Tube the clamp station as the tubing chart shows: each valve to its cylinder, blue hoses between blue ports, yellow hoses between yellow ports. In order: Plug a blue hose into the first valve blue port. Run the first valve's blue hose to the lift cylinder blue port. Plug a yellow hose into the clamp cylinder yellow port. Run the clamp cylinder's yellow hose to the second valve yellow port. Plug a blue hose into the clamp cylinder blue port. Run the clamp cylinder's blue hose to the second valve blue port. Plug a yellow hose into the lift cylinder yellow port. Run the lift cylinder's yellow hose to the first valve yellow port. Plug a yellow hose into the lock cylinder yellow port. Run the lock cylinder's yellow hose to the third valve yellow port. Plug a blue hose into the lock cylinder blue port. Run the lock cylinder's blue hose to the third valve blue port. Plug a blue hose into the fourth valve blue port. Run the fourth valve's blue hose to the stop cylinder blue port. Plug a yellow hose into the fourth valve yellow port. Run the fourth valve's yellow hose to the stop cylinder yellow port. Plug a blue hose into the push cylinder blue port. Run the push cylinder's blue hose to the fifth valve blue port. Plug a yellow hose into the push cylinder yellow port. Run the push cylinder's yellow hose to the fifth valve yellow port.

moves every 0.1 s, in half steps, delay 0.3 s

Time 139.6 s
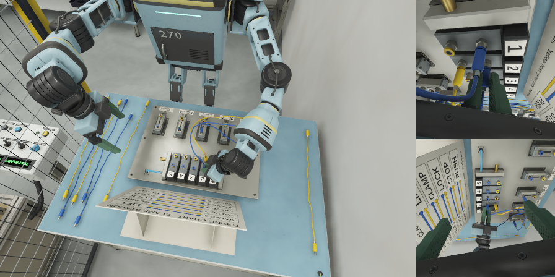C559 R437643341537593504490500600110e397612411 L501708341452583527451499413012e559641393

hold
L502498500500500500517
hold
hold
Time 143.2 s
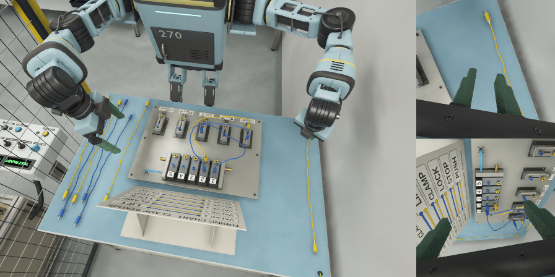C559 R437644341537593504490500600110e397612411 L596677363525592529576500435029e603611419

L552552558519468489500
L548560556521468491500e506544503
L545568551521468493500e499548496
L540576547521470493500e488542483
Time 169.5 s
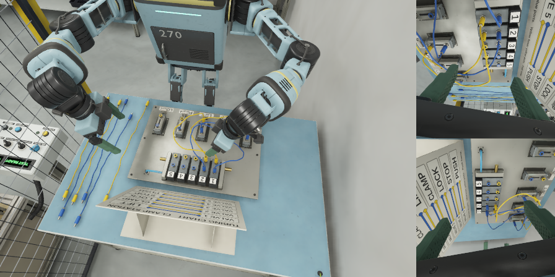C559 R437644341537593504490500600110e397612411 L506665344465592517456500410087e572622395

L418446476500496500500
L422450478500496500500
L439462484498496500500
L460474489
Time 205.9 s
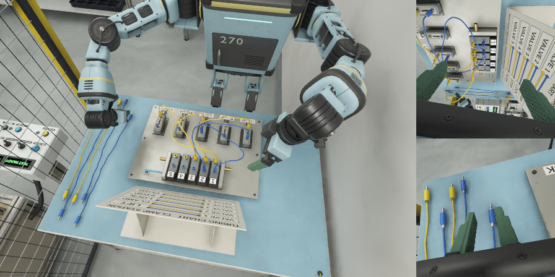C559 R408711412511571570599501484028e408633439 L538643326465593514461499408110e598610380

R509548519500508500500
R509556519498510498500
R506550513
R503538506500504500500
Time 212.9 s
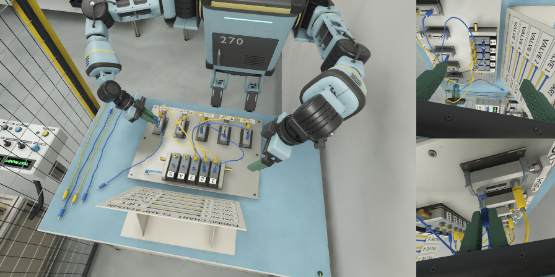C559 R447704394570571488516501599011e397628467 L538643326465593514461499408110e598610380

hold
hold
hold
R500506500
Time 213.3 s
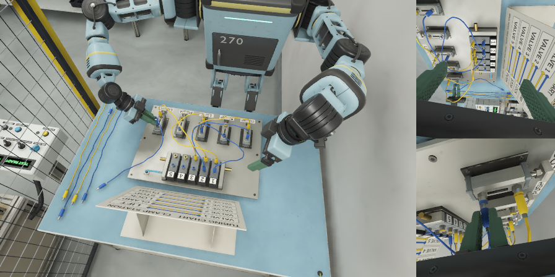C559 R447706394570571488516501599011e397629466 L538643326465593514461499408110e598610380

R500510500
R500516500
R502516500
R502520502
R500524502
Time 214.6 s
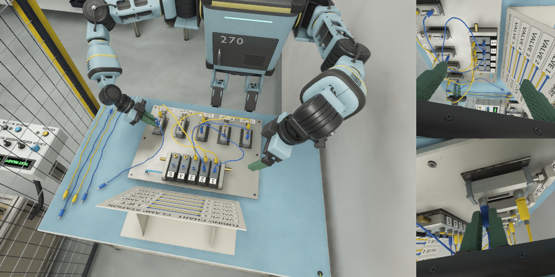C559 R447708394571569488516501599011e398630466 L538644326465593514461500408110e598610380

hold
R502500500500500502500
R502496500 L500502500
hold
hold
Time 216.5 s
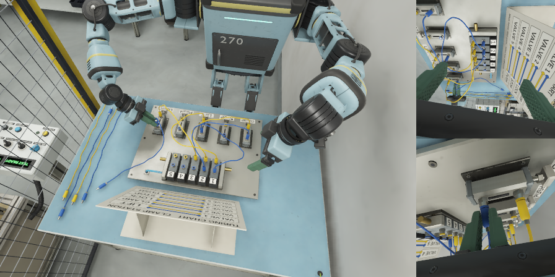C559 R447708394569571488516501599015e397630466 L538643326465593514461499408110e598610380

R490482503
R482462504
R474440503501498504500 L500500500
R474428503503494510500
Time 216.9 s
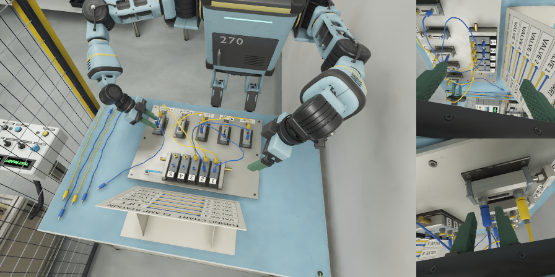C559 R447708394569571488516501599028e397630466 L538643326465593514461499408110e598610380

R480428503503490520500
R488432500504486528500
R491436495502484532500
R490442487502484534500
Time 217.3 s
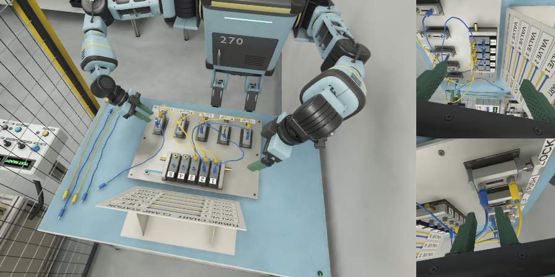C559 R442696395567573490514501599028e396627471 L538643326465593514461499408110e598610380

R487452478502482534500e507468461
R481464466500482532500
R478480454498484533500
R475494449498484534500
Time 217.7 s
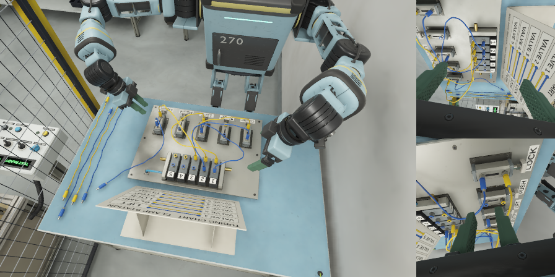C559 R439682394549587498503501600028e397622470 L538643326465593514461499408110e598610380

R475506447496484535500
R477514447494482533500
R477520447494482533500
R475520447494484533500e525486448
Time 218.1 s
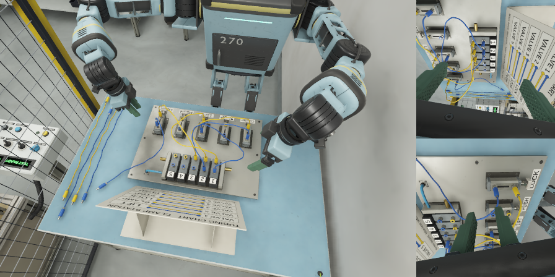C559 R435678386526596502491500600028e400616458 L538643326465593514461499408110e598610380

R475520447492484533500e526486452
R475520447490484532510e525494456
R475524449490484532500e525498458
R475522449488482532500
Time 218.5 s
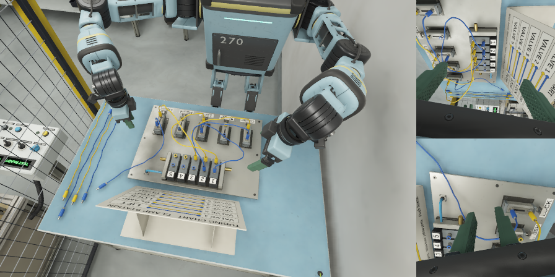C559 R429681374502600501478500598028e405614446 L538643326465593514461499408110e598610380

R475522449486482532500
R473524449486484532500
R473524449486484530500
R473524447486484530500
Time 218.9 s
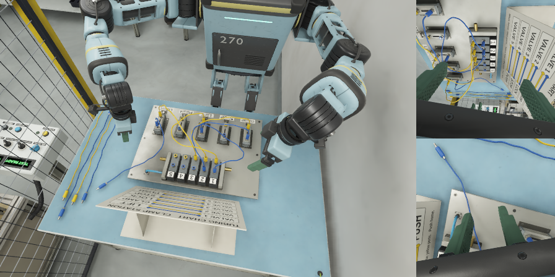C559 R424686363479597492466500594038e410613437 L538643326465593514461499408110e598610380

R471528449484482530500
R469530452482482529500
R466532456482482529500e508536487
R466536458482484529500
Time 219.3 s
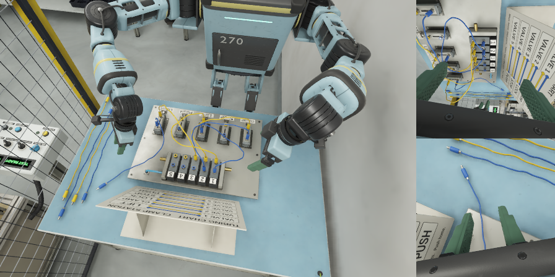C559 R418691352459589480455500589038e414615430 L538643326465593514461499408110e598610380

R465542462479484527500
R463546465479482527500e502556498
R461548467481484525500
R460550473482488518500
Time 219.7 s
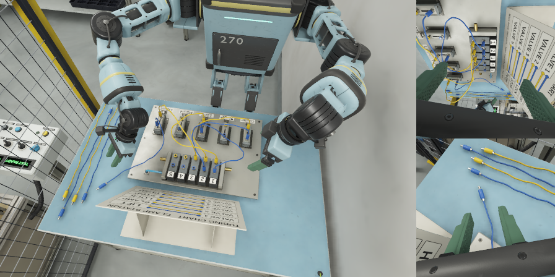C559 R411697342445575463444500583038e417622426 L538643326465593514461499408110e598610381

R467540478487492512500
R476532487493494507500
R487516494
R496506499
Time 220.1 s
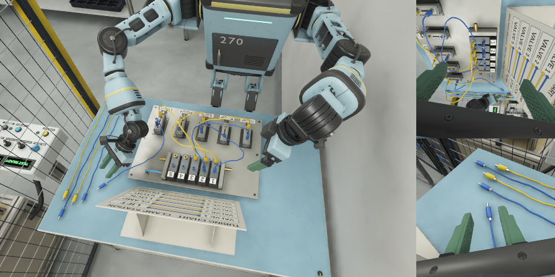C559 R403707334438558448435500576038e419633425 L538643326465593514461499408110e598610380

hold
hold
R493512495500502500490
R486526488500504500500
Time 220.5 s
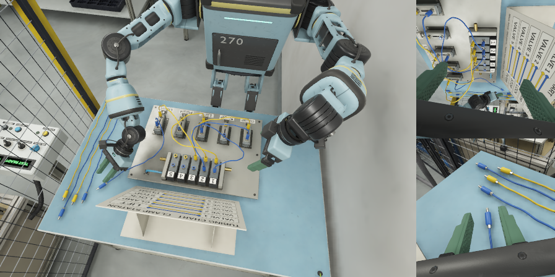C559 R400712332438555444433500575038e420637424 L538643326465593514461499408110e598610380

R486542484500506500500
R486550484500506500500
R491546489
R495534495
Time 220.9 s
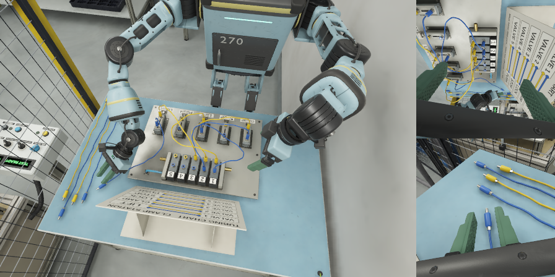C559 R398715331437555445435500576028e422639423 L538643326465593514461499408110e598610380

R500520498
R500512500
hold
hold
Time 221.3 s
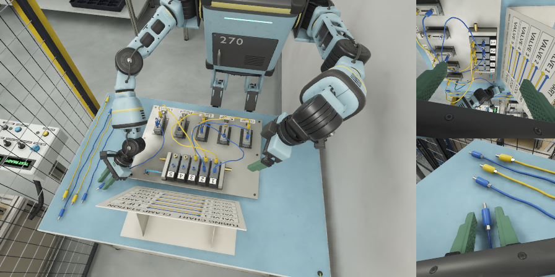C559 R396724328435555447437500577028e429647419 L538643326465593514461499408110e598610380

hold
R500502500502500500472
hold
hold
hold
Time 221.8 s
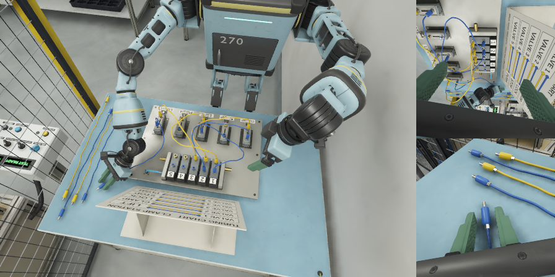C559 R396725328435554447437500577028e430648419 L538643326465593514461499408110e598610380

hold
hold
hold
hold
R498496500
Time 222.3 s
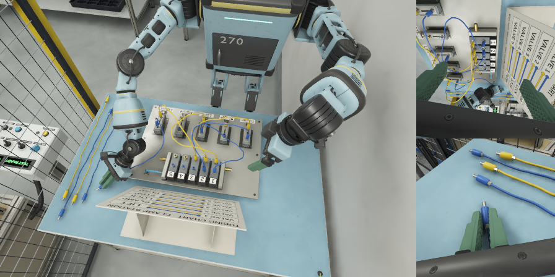C559 R396725328435555447437500577011e430648419 L538643326465593514461499408110e598610380

R498486500
R500466500502502498500
R504448503503502496500
R511430509509504491500e469436510
R518418516512506484500e467426512
R529412522516508480500
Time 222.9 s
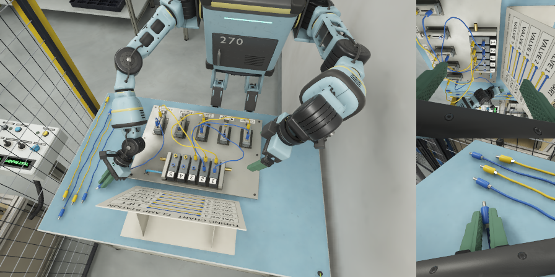C559 R396722328435556448437500578011e428646419 L538643326465593514461499408110e598610380

R538412529517510478500
R543416537519510475500
R547416538519510475500
R550416540519510473500
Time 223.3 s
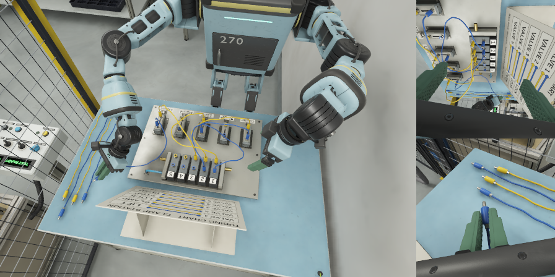C559 R400705331440566454440500580011e421631423 L538643326465593514461499408110e598609381

R552416540519510473500
R552416540519510473500e494452513
R555418537517510474500e499454508
R565422532516510472500
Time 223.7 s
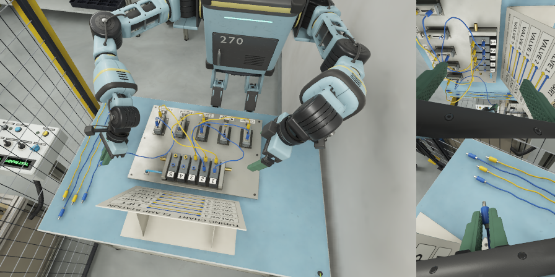C559 R410687340450581468445500584011e416620428 L538643326465593514461499408110e598610381

R576428522516510472500
R588442511516510472500
R598454497516512472500
R605468484516512470500e552488451
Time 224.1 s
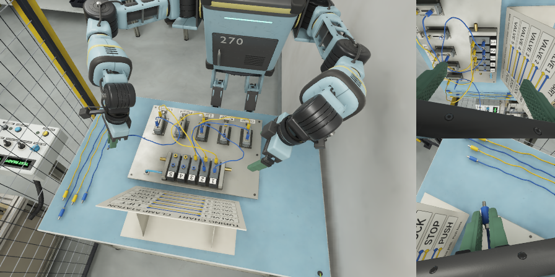C559 R422669347466592480451500587011e415611430 L538643326465593514461499408110e598610380

R608480478516510468500e558490450
R608484474514510468500
R607488472512510468500
R609496472512510468500
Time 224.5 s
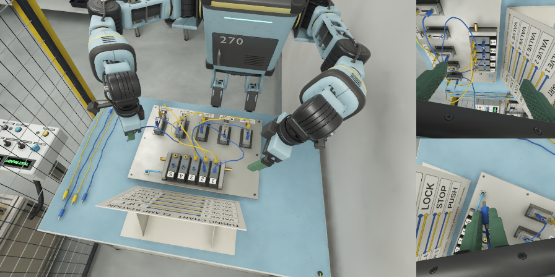C559 R442659347485599494458500591011e423607423 L538643326465593514461499408110e598610380

R607504472512510468500
R597522473510510468500
R584546477510512468500e547540472
R562572482510512468500e532552480
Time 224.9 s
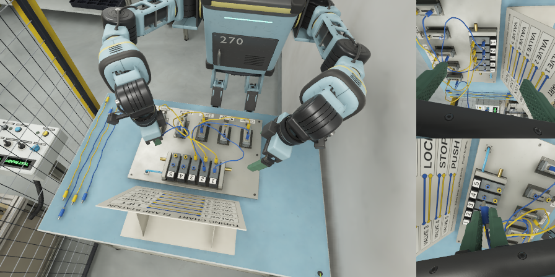C559 R466656341509599504465499594011e436609412 L538643326465593514461499408110e598610380

R541588487508510469500e517564488
R521600493506508471500e505572495
R512598496505508475500e504570499
R507596505504506481500e501564504
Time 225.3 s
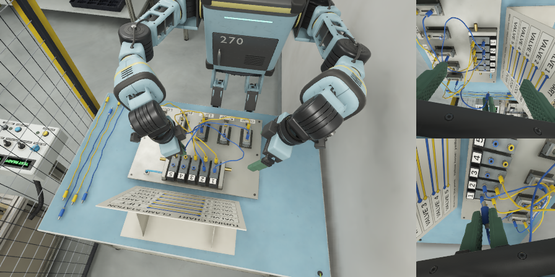C559 R484665336533594510472499596011e447617405 L538643326465593514461499408110e598610381

R504588514503504490500e491554509
R503566524e474536516
R504546532e462522519
R504522528
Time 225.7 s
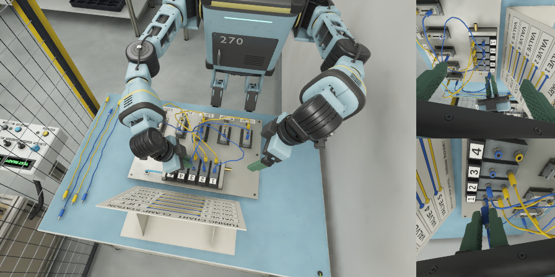C559 R487687336550586512477499597011e448632405 L538644326465593514461499408110e598610380

R501508520500500498500
R501502510
hold
hold
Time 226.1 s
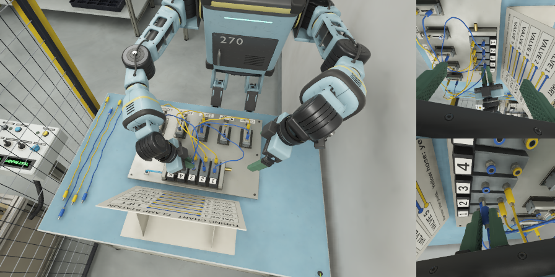C559 R488697341551585512478500598011e442638408 L538643326465593514461499408110e598610380

hold
hold
hold
hold
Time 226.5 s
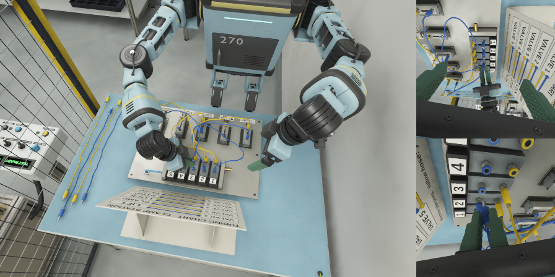C559 R489697342552585512478500598011e440638409 L538643326465593514461499408110e598610380

R500512500
R500522500
R500524500
R500518498
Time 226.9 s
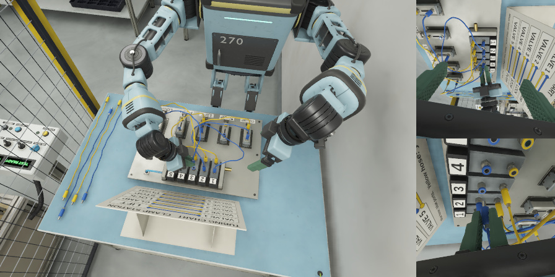C559 R488697342552585512478500598011e440638409 L538643326465593514461499408110e598610380

R500516500
R500514500
R500512500
R502510500
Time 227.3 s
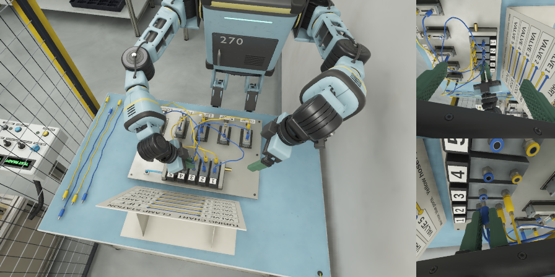C559 R488702342552584512478500598011e442641409 L538643326465593514461499408110e598610380

R500510500
hold
hold
R498506498
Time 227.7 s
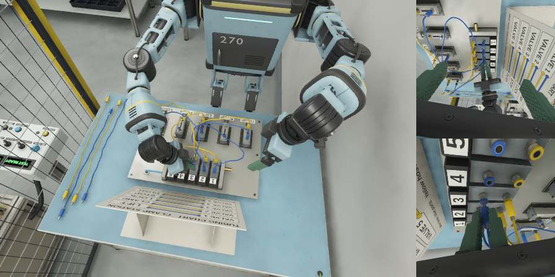C559 R489704342552584512478500598011e442642409 L538643326465593514461499408110e598610380

R498510498
R498516500
R498520500
R498520500
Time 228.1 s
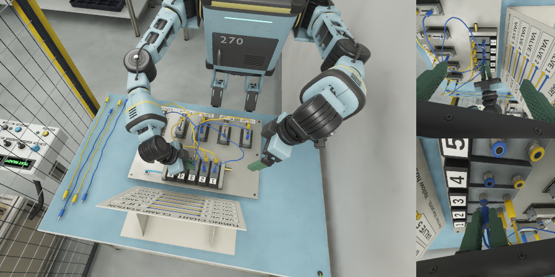C559 R489704342553584512478500598011e443642409 L538643326465593514461499408110e598610380

R498524500
R498528500
R498532500501500504500
R498528500
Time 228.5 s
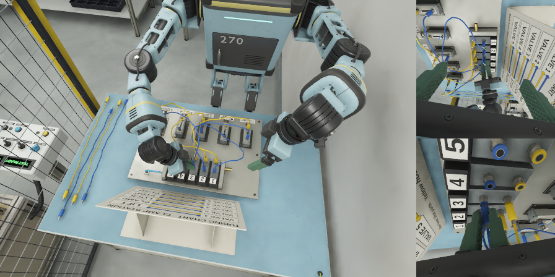C559 R489705342553584512478500598011e443643409 L538643326465593514461499408110e598610380

R498532500
R498538500
R499502496500500502500
R500502498 L499502494
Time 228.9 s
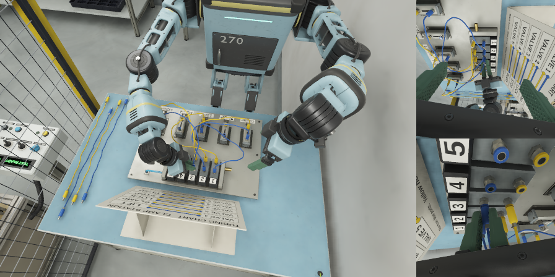C559 R489706342554583512478500598011e444644409 L538643326465593514461499408110e598610380

R500502498
hold
hold
hold
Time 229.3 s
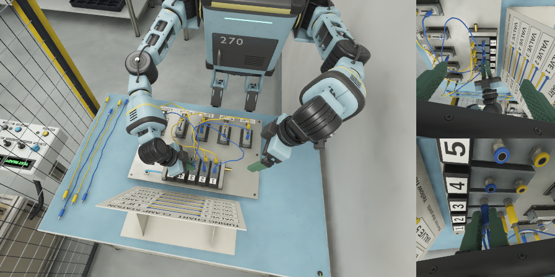C559 R489706342554583513478499597011e443644409 L538644325465593514461500408110e598610380

R500500500501502504500
R500498500
hold
hold
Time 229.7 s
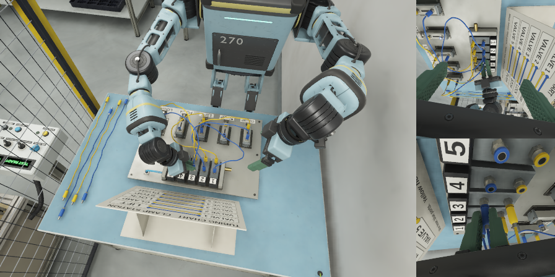C559 R489706342553584512478500598011e444644409 L538643326465593514461499408110e598610380

R498498498500500500517
hold
hold
hold
R498492500
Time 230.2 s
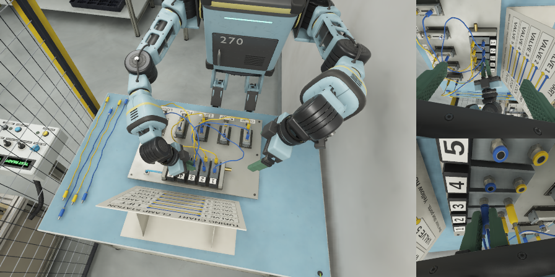C559 R489706342552585512479499598015e443644409 L538643326465593514461499408110e598610380

R490474499
R483448496498502502500
R479424495499506506500
R479410495499514510500e467440508
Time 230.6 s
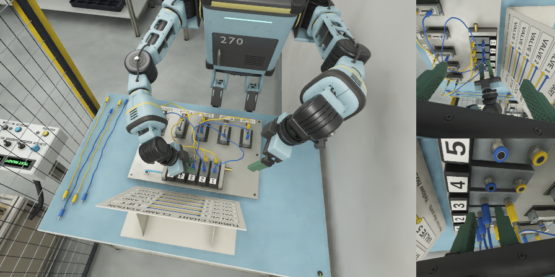C559 R488705342552585512479499598028e443643409 L538644326465593514461499408110e598610380

R481408496498524516500
R480414503499530520500 L500502500
R471422512499530520500
R456436520501530520500
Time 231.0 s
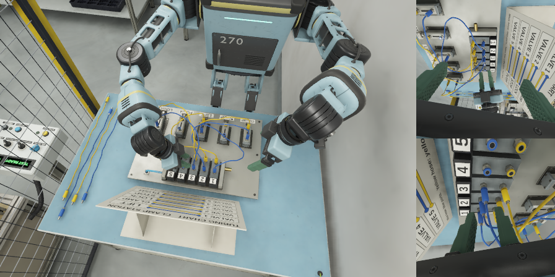C559 R484690341549587508484499599028e437635410 L538643326465593514461499408110e598610380

R442454532503532522500e454452536
R431472539503532522500e453460540
R425486544505530522500e455470544
R423496544507530521500
